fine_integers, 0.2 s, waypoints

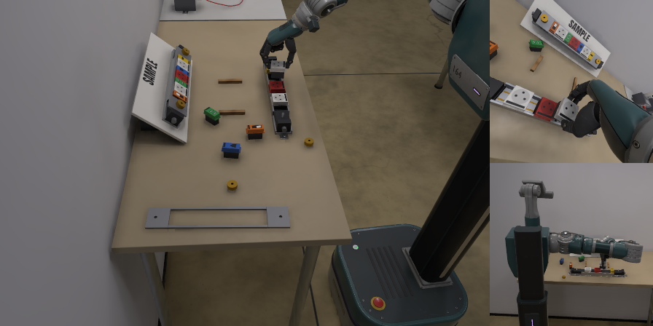R 403 -420 98, -2 0 -100, 97 -23 -2, 39, tips 15 20 124, 24 74 125, 6 75 125, -10 42 58, -21 41 52. Base. Camera 670 647 744, -11 -70 -70, -99 14 2
40292,-41986,9756,-24537,-19431,208,3919,1507,2015,12425,2362,7413,12520,606,7454,12518,-985,4212,5817,-2136,4116,5244,0,0,0

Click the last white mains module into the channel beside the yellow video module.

40412,-44765,9295,-23342,-21110,77,2423,1809,5213,11424,2213,5902,12138,534,5858,12024,-987,4204,5748,-2090,4139,5221,3,-2,-2
